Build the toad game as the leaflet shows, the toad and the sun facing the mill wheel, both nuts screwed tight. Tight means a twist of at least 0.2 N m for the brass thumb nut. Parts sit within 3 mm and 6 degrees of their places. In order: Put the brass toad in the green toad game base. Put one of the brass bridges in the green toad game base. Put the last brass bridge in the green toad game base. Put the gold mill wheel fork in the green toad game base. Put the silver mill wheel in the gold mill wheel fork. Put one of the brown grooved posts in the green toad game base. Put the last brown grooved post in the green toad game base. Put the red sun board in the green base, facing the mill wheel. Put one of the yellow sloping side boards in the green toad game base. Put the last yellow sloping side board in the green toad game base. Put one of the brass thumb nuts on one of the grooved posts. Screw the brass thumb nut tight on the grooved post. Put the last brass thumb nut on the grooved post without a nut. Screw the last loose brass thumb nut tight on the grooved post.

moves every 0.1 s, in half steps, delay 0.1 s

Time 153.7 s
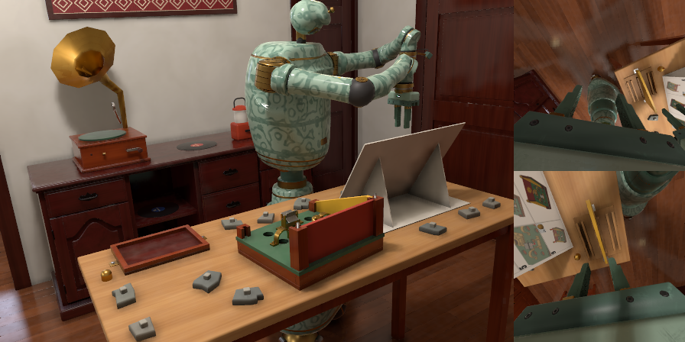C516 R631584652499600500453500588034e579543605 L653555710500600500482500402062e640523778

R505584503
R500570498
R499550496
R500526498
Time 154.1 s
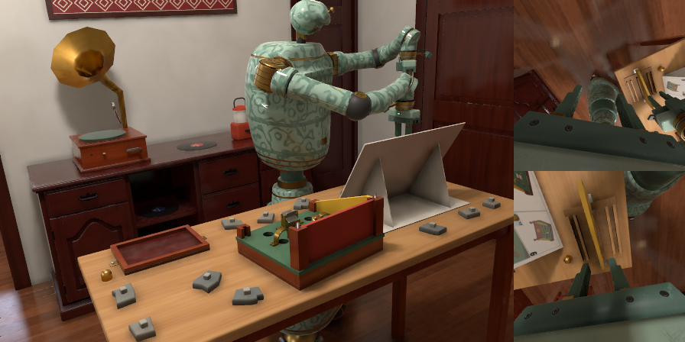C516 R632599653499600500450500587034e577553608 L653555710500600500482500402062e640523778

hold
hold
hold
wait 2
R498504498
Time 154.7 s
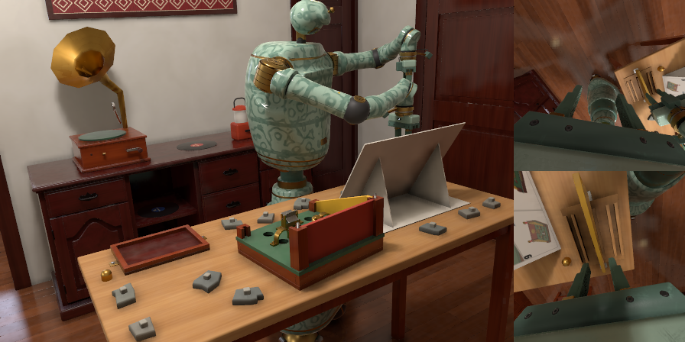C516 R632601653500600500450500587034e577554608 L653555710500600500482500402062e640523778

R495520495
R494538491
R496554493
R497564497
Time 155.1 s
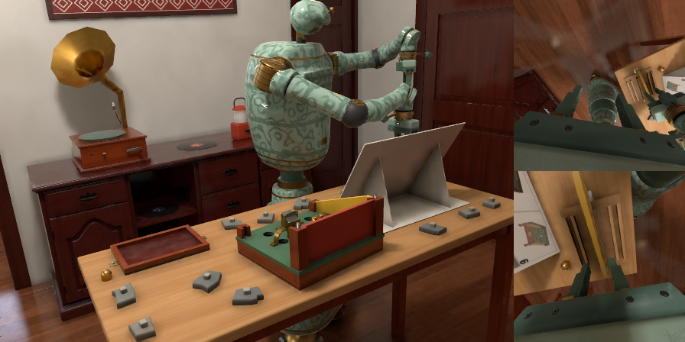C516 R632611651499600500450500587034e575558608 L653555710500600500482500402062e640523778

R498564500
R498558500
R498544500
R500530500
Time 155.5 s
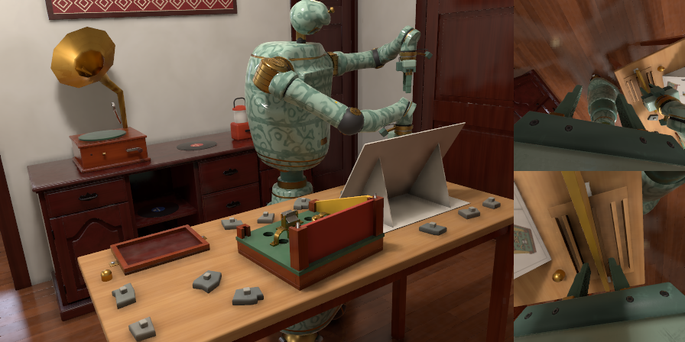C516 R631621652499600500450500587034e572564611 L653555710500600500482500402062e640523778

R500514500
hold
hold
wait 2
R500500500500502500466
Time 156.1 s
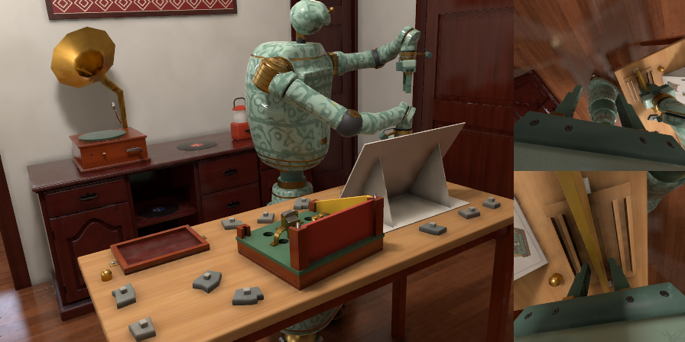C516 R632623652500600500450500587034e572565611 L653555710500600500482500402062e640523778

hold
hold
hold
R498488500
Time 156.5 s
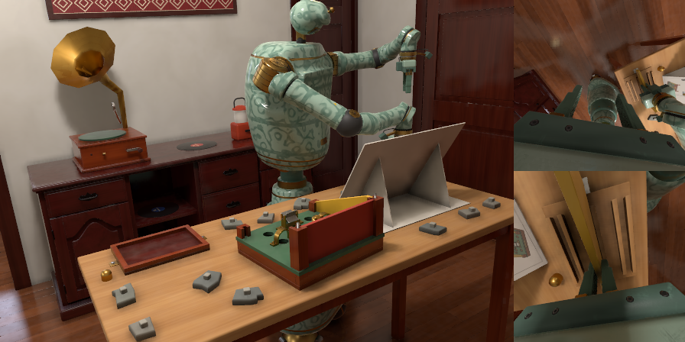C516 R632623652500600500451500587009e572565611 L653555710500600500482500402062e640523778

R498466500e503494493
R498444498e505484487
R497432495500500500500
R485428481
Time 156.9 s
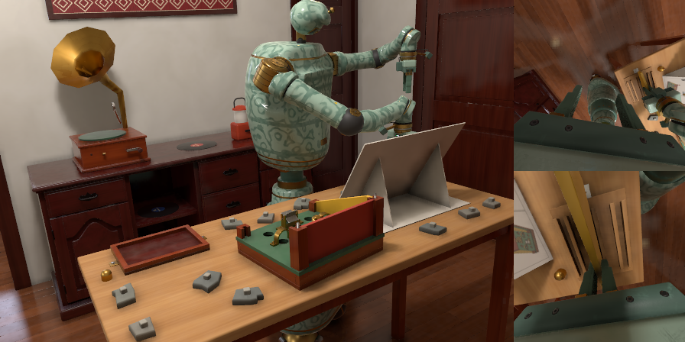C516 R631611651500600500451500587009e573562609 L653555710500600500482500402062e640523778

R469428462
R454428443
R449424436
R446424434
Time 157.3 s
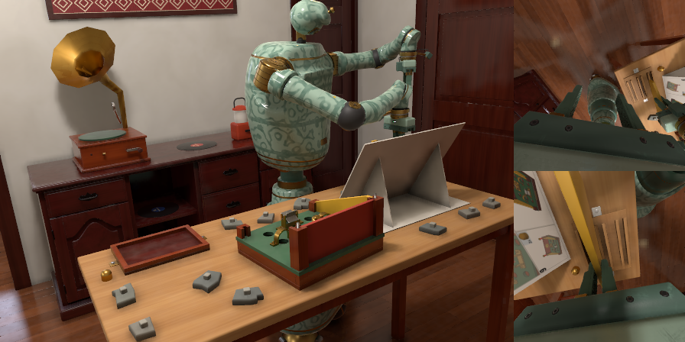C516 R623598641501600500451500587009e569554594 L653555710500600500482500402062e640523778

R449424436
R455434445
R466450457
R478468474
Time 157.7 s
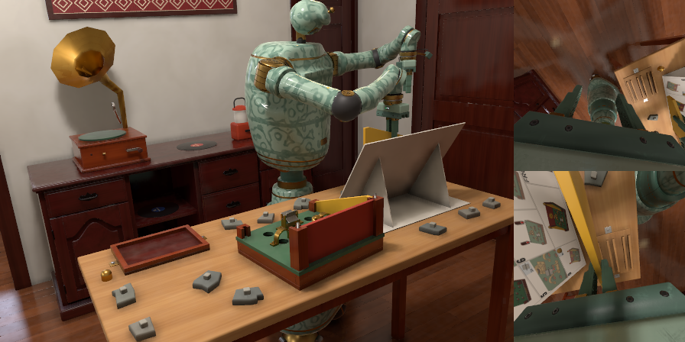C516 R614585630501600500451500587009e563544581 L653555710500600500482500402062e640523778

R489484488
hold
hold
hold
B499498497
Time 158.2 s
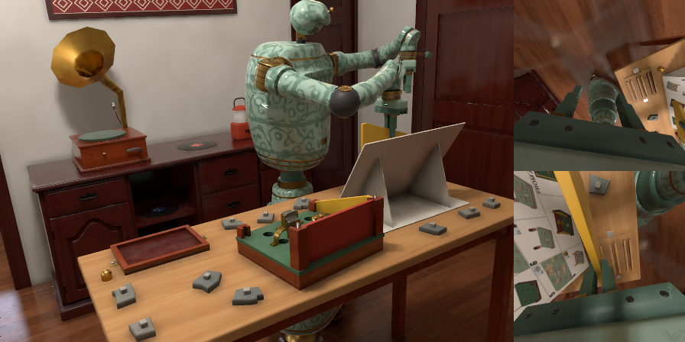C516 R612583628500600500451500587009e562542579 L653555710500600500482500402062e640523778

B498492490
B495483480
B492473469
B489465459
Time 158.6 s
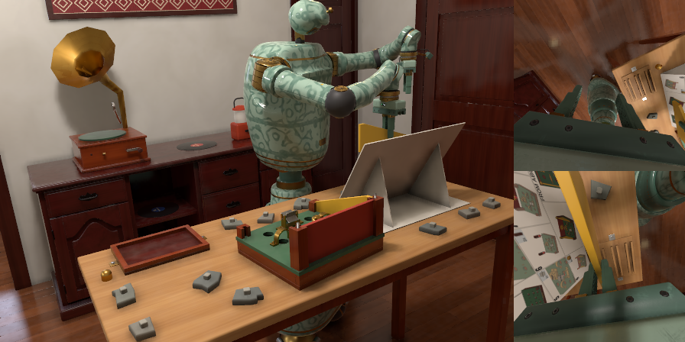C516 R604583620499600500456500590009e551542573 L649556699500600500477500403062e639523767

B486459452
B484453445
B483449441
B482448438
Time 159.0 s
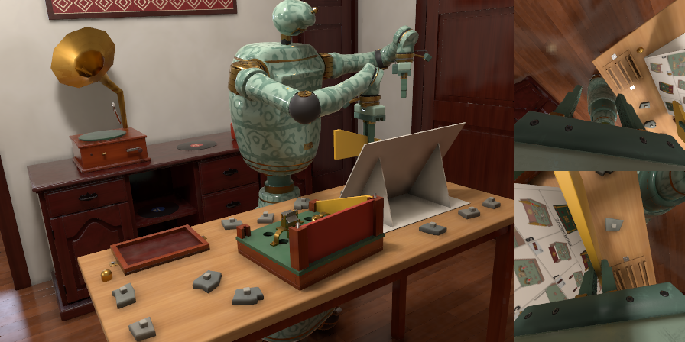C516 R580583599500600500468500595009e516542558 L635555672500600500464500407062e633523737

B481447436
B482448439
B484451443
B486456448
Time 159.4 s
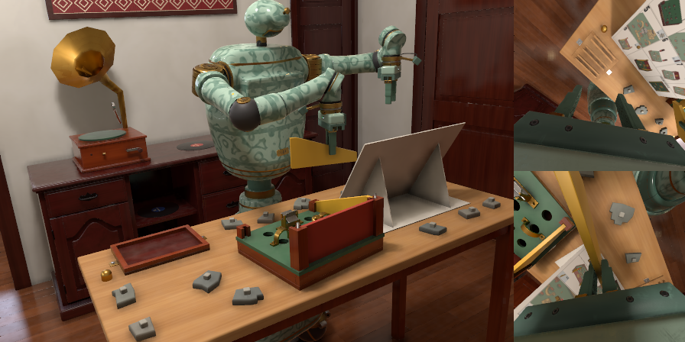C516 R543583578500600500486500599009e474542549 L611555639500600500448500415062e621523704

B488462455
B490470465
B493479476
B496489487
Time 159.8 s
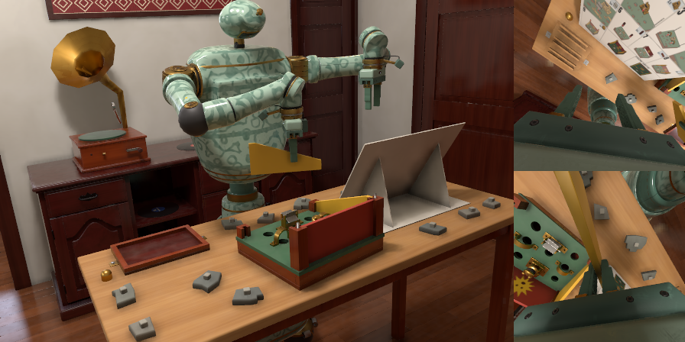C516 R517583567500600500498500600009e448542547 L591555620500600500438500421062e611523685

hold
hold
hold
hold
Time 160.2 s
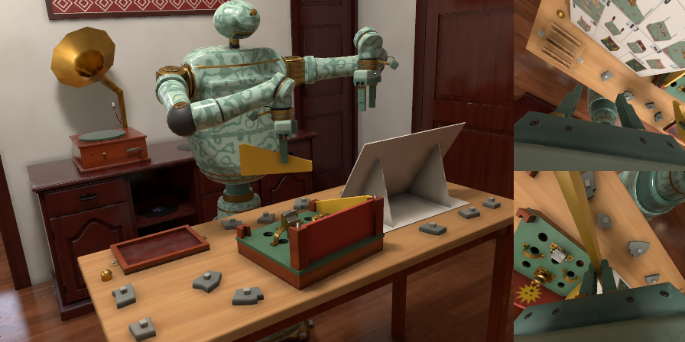C516 R514583566500600500499500600009e446542547 L590556618500600500437500422062e610523684

hold
hold
hold
R496498493500514500500
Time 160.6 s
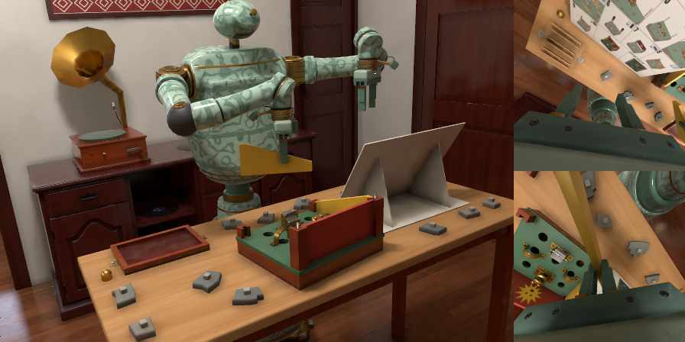C516 R514583566500600500499500600009e446542547 L590555618500600500437500422062e610523684

R495498485500530500500
R492496475500546500500
R489496470500556500500
R488496466500562500500
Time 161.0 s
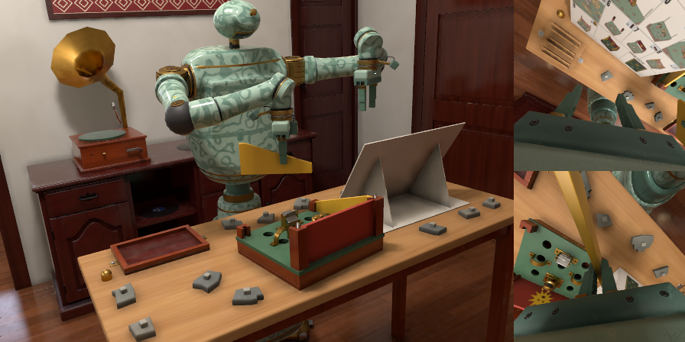C516 R513582561500600500530500596009e443539546 L590555618500600500437500422062e610523684

R488496466500562500500
R488496466498564500500
R489496468500564500500
R488496466500564500500
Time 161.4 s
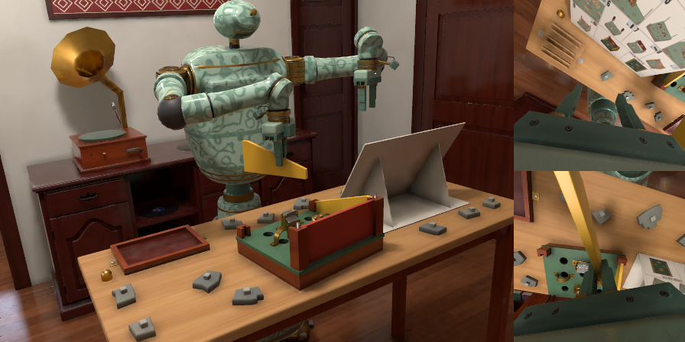C516 R511582555500600500565500576009e439535544 L590555618500600500437500422062e610523684

R488496466500564500500
R490496465500564500500
R491496467500564500500
R489496468500562500500
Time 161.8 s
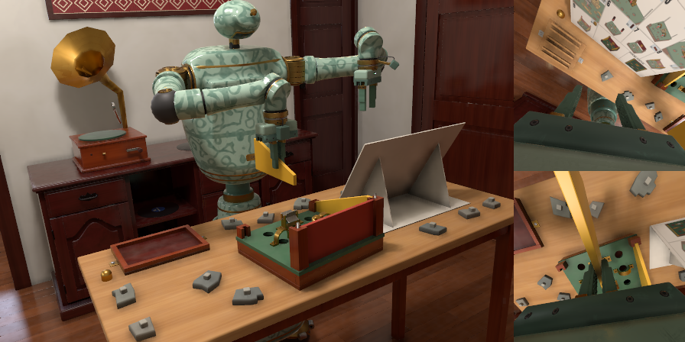C516 R508581548500600500593500537009e436531543 L590555618500600500437500422062e610523684

R488498466500562500500
R488496466500564500500
R488496466500564502500
R488496466500564500500
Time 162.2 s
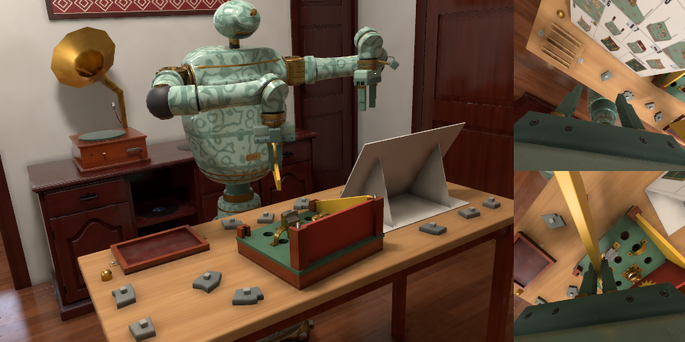C516 R506581540500600500600500492009e434527543 L589555618500600500437500422062e610523684

R488496466500564500500
R488496466500564500500
R489496468500564500500
R489496468498562500500
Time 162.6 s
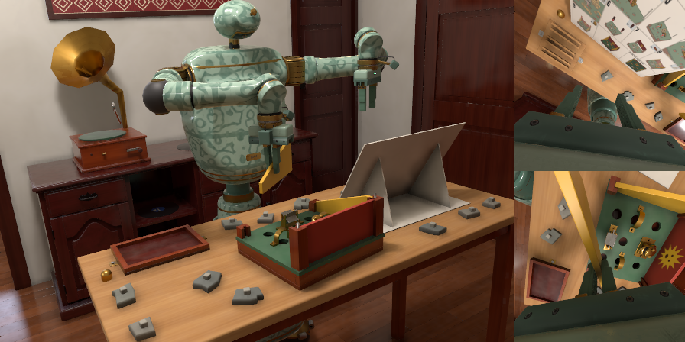C516 R504581533500600500585500447009e432524543 L589555618500600500437500422062e610523684

R491496467498562500500
R489496468500564500500
R489496468500564500500
R488496466500564500500
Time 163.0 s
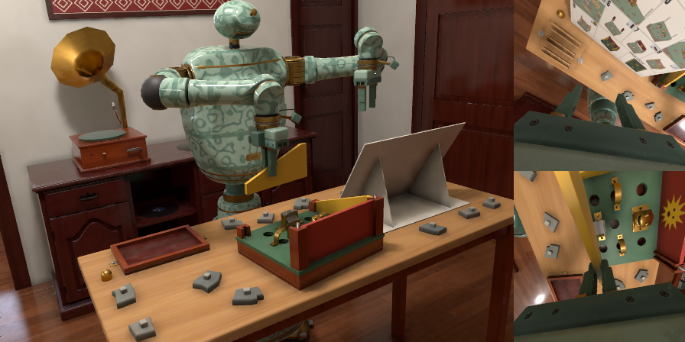C516 R501580525500600500546500411009e432521543 L590555618500600500437500422062e610523684

R490496465500564498500
R488496466500564498500
R488496466500564500500
R489496468500564500500
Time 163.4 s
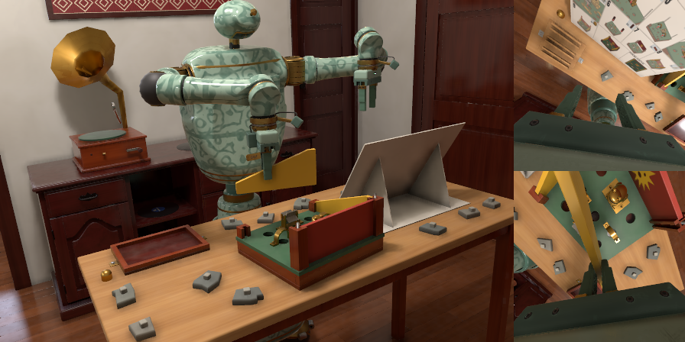C516 R499580518500600500507500400009e432519543 L590555618500600500437500422062e610523684

R491496467498564500500
R489496468498562500500
R489496468500562500500
R488496466500564500500
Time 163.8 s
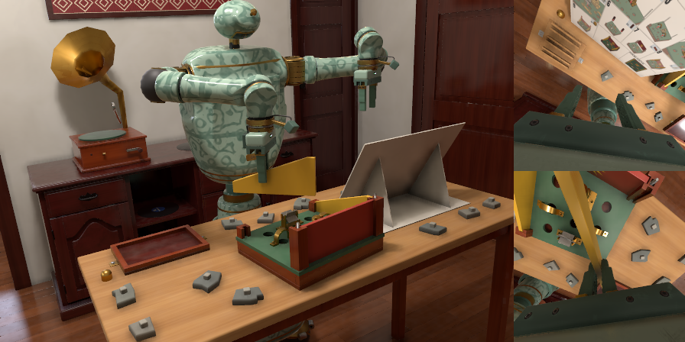C516 R497579510500600500455500410009e433517543 L590555618500600500437500422062e610523684

R490496465500562498500
R491498471498554498500
R491504477498544500500
R495518487500530500500
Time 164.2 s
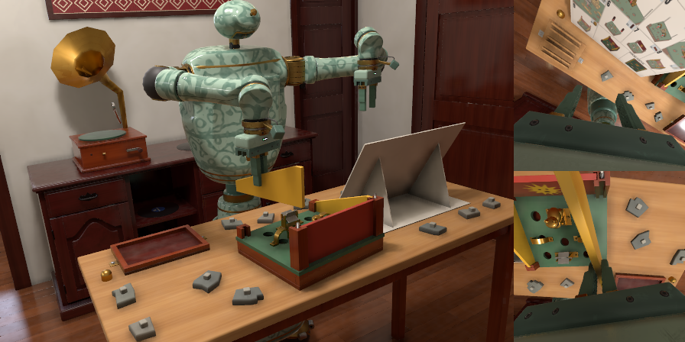C516 R495579505500600500426500433009e435517543 L589555618500600500437500422062e610523684

R498530492500516500500
R500522498
hold
hold
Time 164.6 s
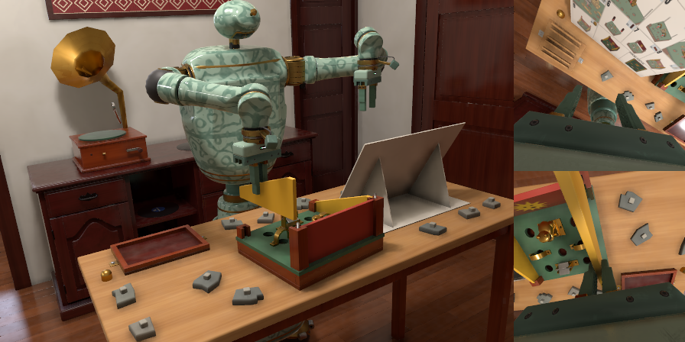C516 R495584503500600500419500441009e435519543 L590555618500600500437500422062e610523684

R498498500
hold
hold
hold
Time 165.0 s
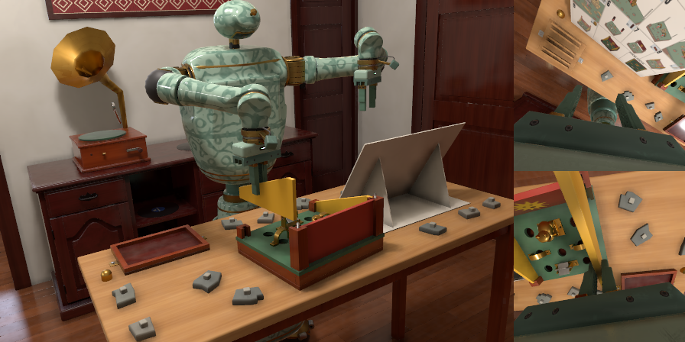C516 R494584503500600500419500441009e435519543 L590555618500600500437500422062e610523684

hold
hold
hold
R498498500
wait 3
R500500502
R500504502500502498500
R498508502498502498500
R498510502498502500500
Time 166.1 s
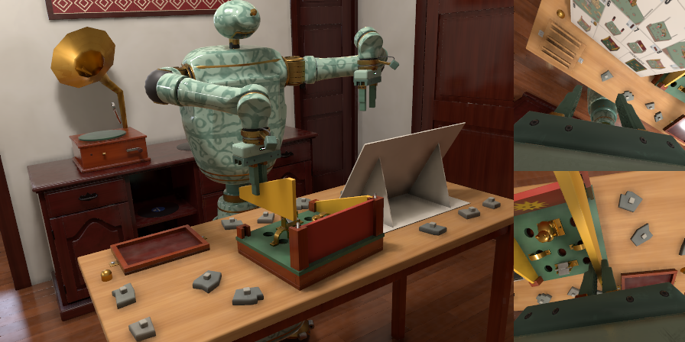C516 R494584503501600500419500441009e435519543 L590555618500600500437500422062e610523684

R498510502
R500510502
R500508502
R500508502
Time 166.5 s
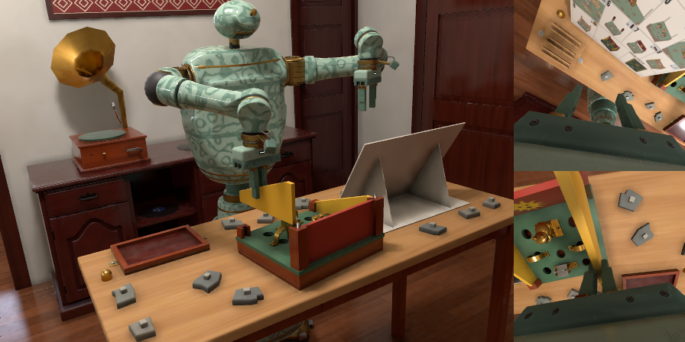C516 R494587503500600499419500442009e435520543 L590555618500600500437500422062e610523684

R500508502
R498508500
R498506500
hold
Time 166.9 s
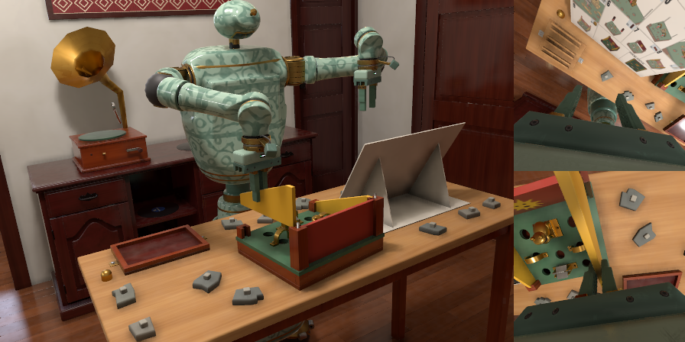C516 R494589503500600499419500442009e435522543 L590555618500600500437500422062e610523684

R500500500
hold
hold
R500516502
R498534502
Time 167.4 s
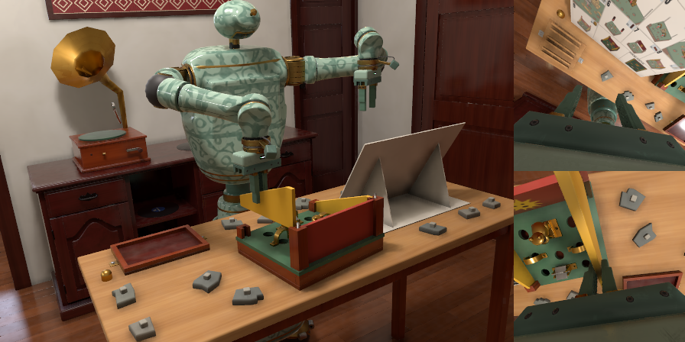C516 R494589503500600499419500442009e435522543 L590555618500600500437500422062e610523684

R498546502
R500546500
R500542500
R500534500
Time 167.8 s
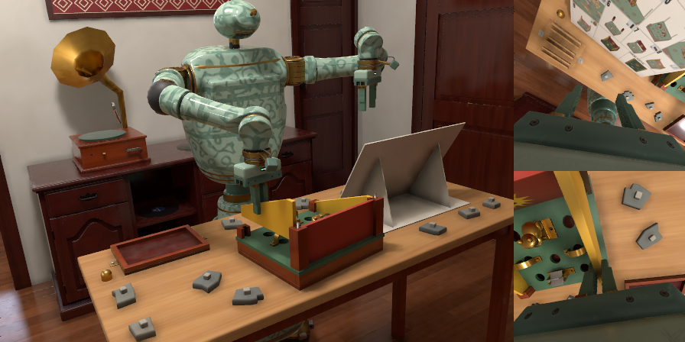C516 R494599503500600500419500442009e437528543 L589555618500600500437500422062e610523684

R498520502
hold
R498500500
hold
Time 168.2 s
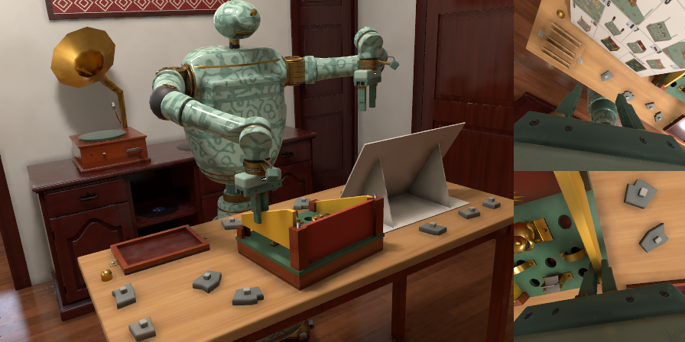C516 R494603503500600499419499442009e437529543 L590555618500600500437500422062e610523684

hold
hold
R502500500500500498500
R504504499502500498500
R502508500
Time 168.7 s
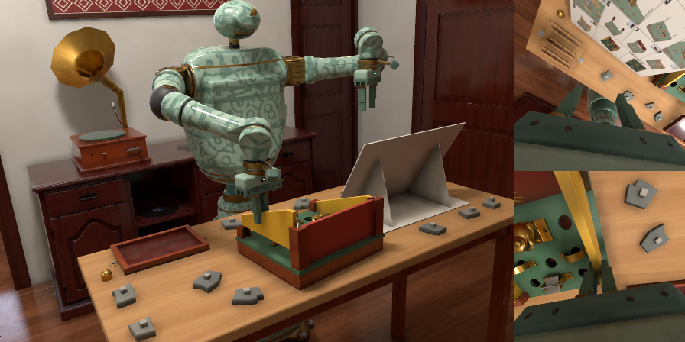C516 R495603503501600500419500442009e437530543 L589555618500600500437500422062e610523684

R500510500
R500510500
R500510500
R500510500500500498500
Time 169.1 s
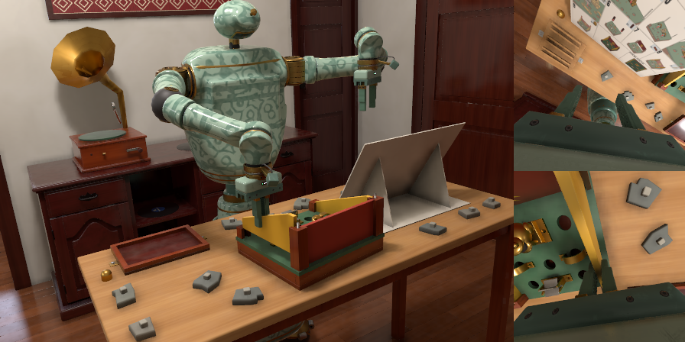C516 R495606503501600500419500442009e438532544 L589555618500600500437500422062e610523684

R500510500
R500510500
R500510500
R500508500
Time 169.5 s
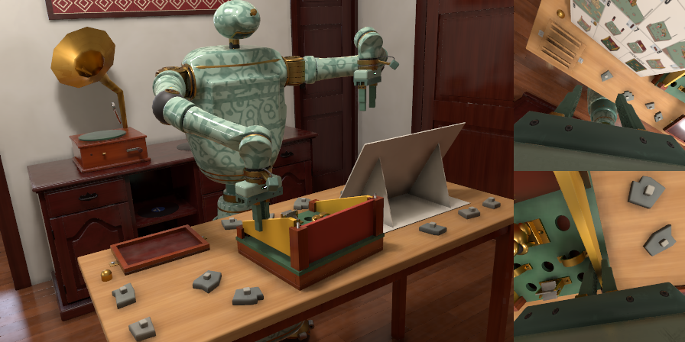C516 R495608503501600500419501442009e438533544 L589555618500600500437500422062e610523684

R500508500
R500510500
R500510500
R500510500
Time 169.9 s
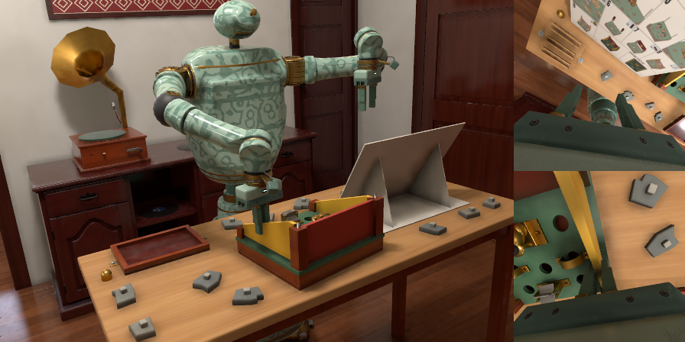C516 R495610503501600500419501442009e439535544 L589555618500600500437500422062e610523684

R500510500
R500508502
hold
hold
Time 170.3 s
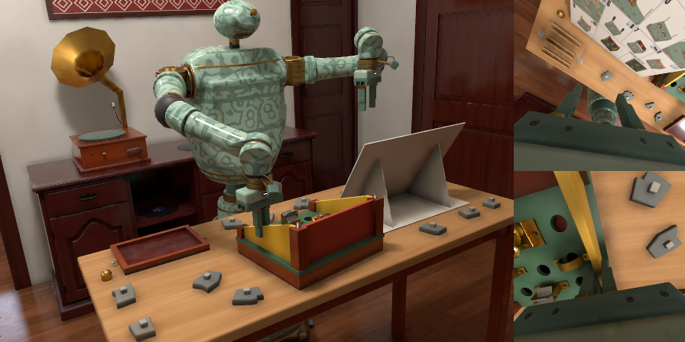C516 R495612503501600500419501442009e439535544 L590555618500600500437500422062e610523684

R500498500
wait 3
R500500500500500500515
hold
hold
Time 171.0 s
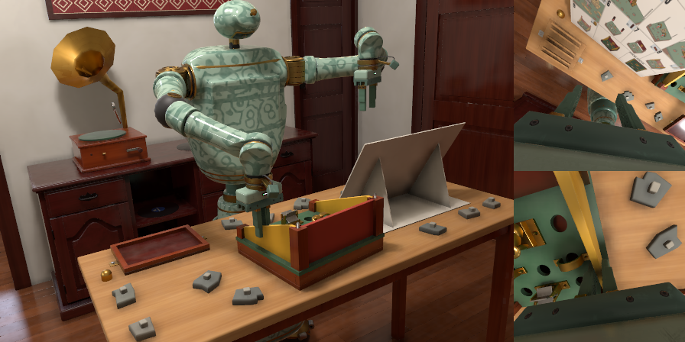C516 R495612503501600500419501442024e439536544 L589555618500600500437500422062e610523684

R498498500
R498490500
R498472500
R498454500
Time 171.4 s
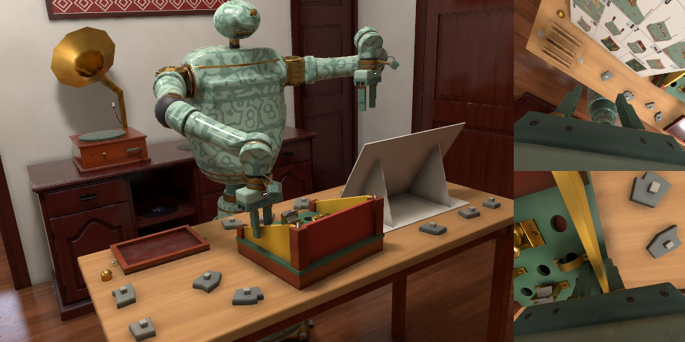C516 R495611503501600500419501442024e438534544 L589555618500600500437500422062e610523684

R498442500
R498436500
R500434502
R496440501500498500530
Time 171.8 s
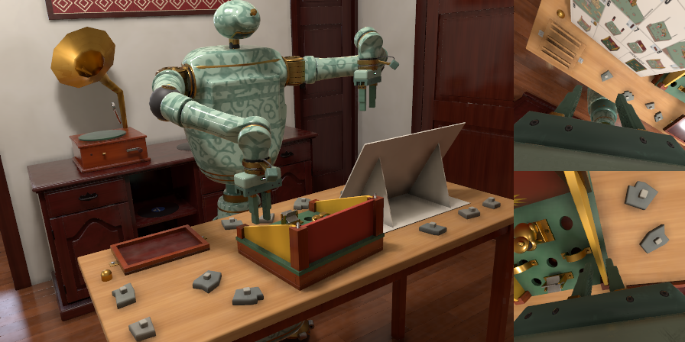C516 R495599503501600500419501442024e436527543 L589555618500600500437500422062e610523684

R485456499500492500500
R469476499500482502500
R444500496500468502500
R421516493500456500500
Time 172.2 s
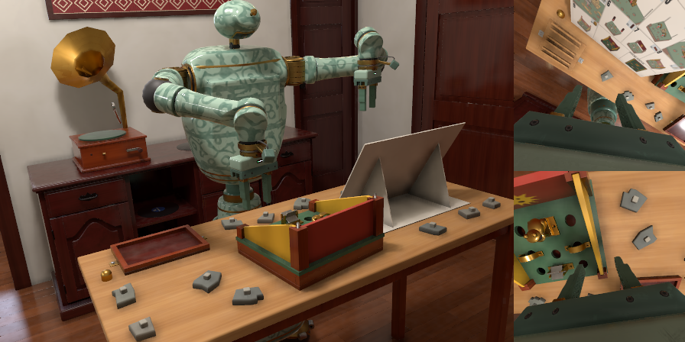C516 R490591503501600500425501434054e429525542 L590555618500600500437500422062e610523684

R402526493500446500500
R394528493500440500500e410514510
R392528494500440502500e415512515
R391526492500440502500
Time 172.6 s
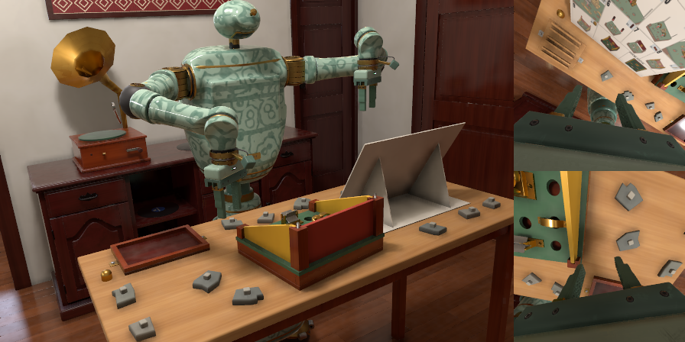C516 R470596501501600500456500410054e411528544 L589555618500600500437500422062e610523684

R390528492500438502500
R391528492500438500500
R391528492500438500500
R391526492500438500500
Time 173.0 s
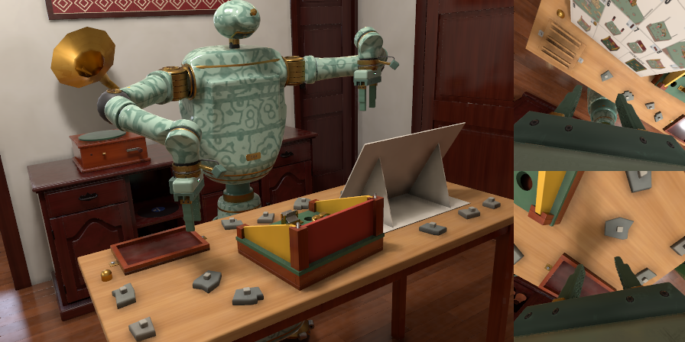C516 R447602500501600500499500400054e395532550 L589555618500600500437500422062e610523684

R392526494500438502500
R392528494500438502500
R391528492500438500500
R391528492500438500500
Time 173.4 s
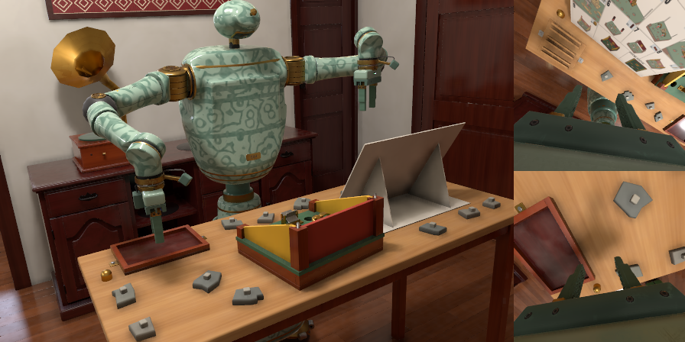C516 R421609498501600500548500412054e384534556 L589555618500600500437500422062e610523684

R390528492498438500500
R398526494498440500500
R408524494500446502500
R429526496500458502500e493502506
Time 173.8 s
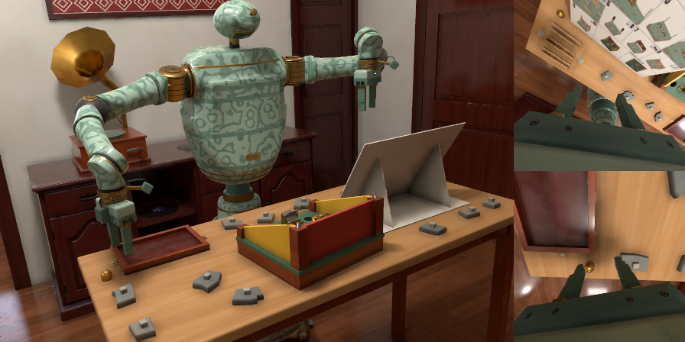C516 R400615496500600500580500440054e378536560 L589555618500600500437500422062e610523684

R458534497500476500500
R481532498498488500500
R494520501
hold
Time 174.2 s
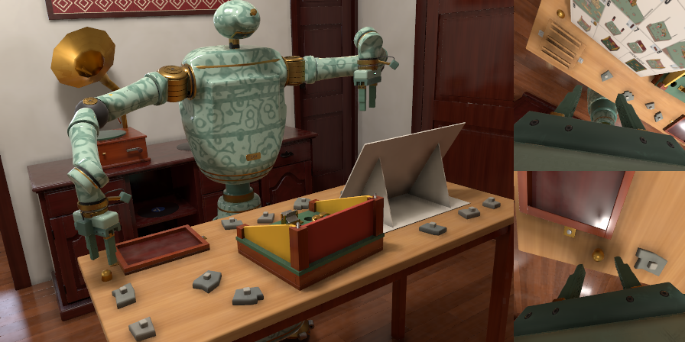C516 R394621496500600500587500450054e379537560 L589555618500600500437500422062e610523684

hold
hold
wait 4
R502500500
hold
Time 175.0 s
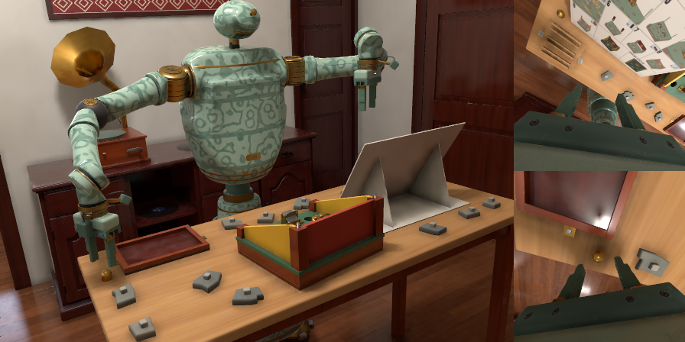C516 R394621496500600500587500450054e379537560 L589555618500600500437500422062e610523684

hold
hold
R499516504
R499532506
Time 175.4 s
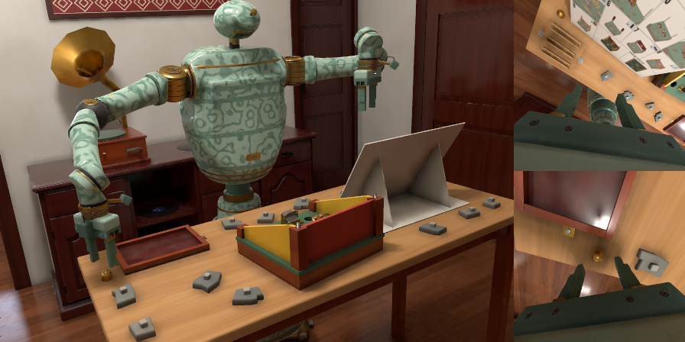C516 R394623496500600500587500450054e379538560 L589555618500600500437500422062e610523684

R499542506
R501540504
R500532502
R500524502
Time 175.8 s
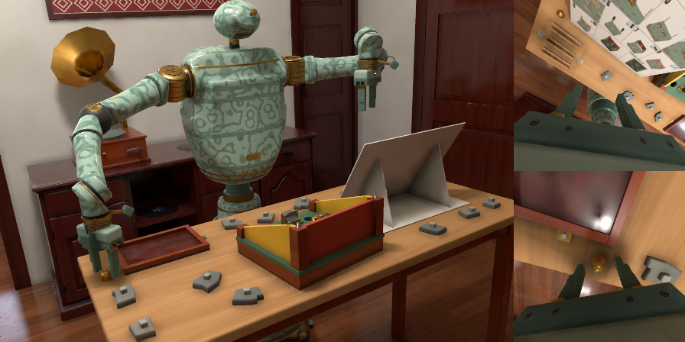C516 R394631497500600500587500450054e381542559 L589555618500600500437500422062e610523684

R500512500
R498504500500500500500
hold
hold
